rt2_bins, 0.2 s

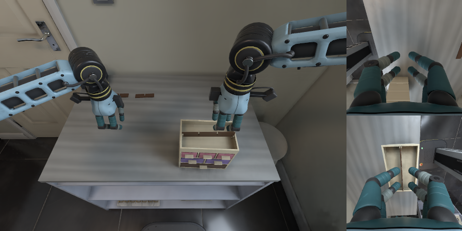R 393 -139 252, 0 0 -100, -100 7 0, 16, tips 19 -16 131, 19 16 131, -19 16 131, -19 -16 131. L 445 194 178, 0 0 -100, 100 -5 0, 16, tips 19 16 131, 19 -16 131, -19 -16 131, -19 16 131. Base. Head 0 53. Camera 128 0 631, 60 0 -80, 0 -100 0

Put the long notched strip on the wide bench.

0 132 137 116 128 128 128 218 128 128 128 128 128 128 128 128 128 128 128 128 128 128 128 128 128 128 217 128 128 128 128 128 128 128 128 128 128 128 128 128 128 128 128 128
